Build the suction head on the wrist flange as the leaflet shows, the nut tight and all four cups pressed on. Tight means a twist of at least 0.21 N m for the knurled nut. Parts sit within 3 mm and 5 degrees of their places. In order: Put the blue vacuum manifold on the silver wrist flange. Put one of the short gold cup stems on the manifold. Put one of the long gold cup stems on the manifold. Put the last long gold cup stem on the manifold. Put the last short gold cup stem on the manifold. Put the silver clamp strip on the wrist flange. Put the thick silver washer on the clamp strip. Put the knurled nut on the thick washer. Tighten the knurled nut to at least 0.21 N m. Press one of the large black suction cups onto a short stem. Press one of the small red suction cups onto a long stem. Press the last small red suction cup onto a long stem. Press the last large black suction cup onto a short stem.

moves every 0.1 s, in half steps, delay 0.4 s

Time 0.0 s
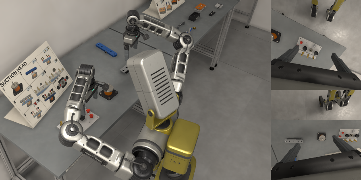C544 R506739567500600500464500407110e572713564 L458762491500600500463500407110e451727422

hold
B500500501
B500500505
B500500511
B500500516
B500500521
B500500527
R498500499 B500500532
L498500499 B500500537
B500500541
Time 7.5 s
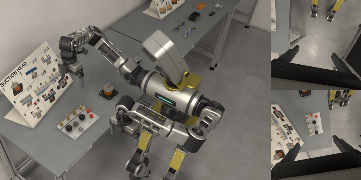C544 R438739506500600500583500444110e458714575 L502762443500600500583500444110e566727423

B461502445
R500500497 B466502451
B471501459
L500500497 B476500467
B482500475
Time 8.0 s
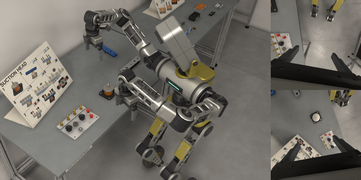C544 R459739566500600500564500423110e494714622 L502762487500600500563500423110e559727447

R498500496 B488500483
L501502496 B494500491
hold
hold
hold
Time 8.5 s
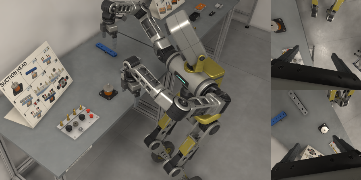C544 R475739591500600500552500415110e518714642 L507762507500600500552500415110e557727460

R500500500
hold
hold
R495518526500510500497
R490536554500522500492e517528535
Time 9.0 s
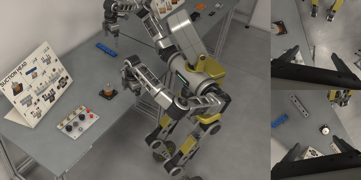C544 R478739595500600500550500414110e521713644 L508763510500600500550500414110e557728461

R485552571500530500500e527528540
R484558573500534500495e533526539
R482562579500534500500e535526536
R481562586500534500496e539522531
R486566587500536500500e533530532
R490568584503536500495e529536531
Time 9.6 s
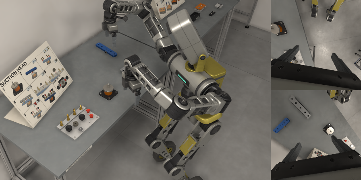C544 R476745604500600500538500407102e524718650 L508762510500600500550500414110e557727461

R488568583503536500500e529528524
R487568585500536500495e530514517
R487566588500536500500
R487566588503536500496
R486564587503536500500
